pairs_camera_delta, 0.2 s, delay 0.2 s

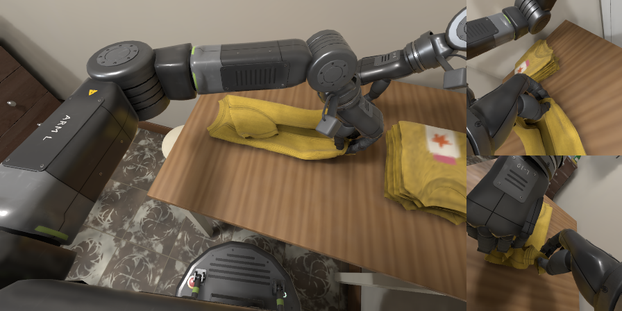R 289 -125 507, 3 49 87, -92 -32 21, 1, tips 17 41 123, 21 57 126, 4 57 125, -12 51 122, -27 53 109. L 250 -21 465, 6 45 89, -96 -21 17, 0, tips 16 -41 123, 22 -55 126, 4 -56 125, -13 -50 121, -27 -52 110. Base. Camera 476, -2 -49 -87

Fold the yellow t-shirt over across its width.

R: position x=-26 y=-25 z=-28 rotation rx=-0.6 ry=+0.7 rz=-0.4 grip=-1 thumb thumb_x=+0 thumb_y=+12 thumb_z=-4 index index_x=-1 index_y=-9 index_z=-4 middle middle_x=+0 middle_y=-4 middle_z=-2 ring ring_x=+0 ring_y=+0 ring_z=+0 little little_x=+0 little_y=+0 little_z=+0 | L: position x=-22 y=-19 z=-19 rotation rx=-0.8 ry=+1.2 rz=-0.7 thumb thumb_x=+2 thumb_y=-13 thumb_z=-5 index index_x=-2 index_y=+10 index_z=-4 middle middle_x=+0 middle_y=+5 middle_z=-2 ring ring_x=+0 ring_y=+0 ring_z=+0 little little_x=+0 little_y=+0 little_z=+0 | base forward=+0 left=+0 turn_left=+0.0
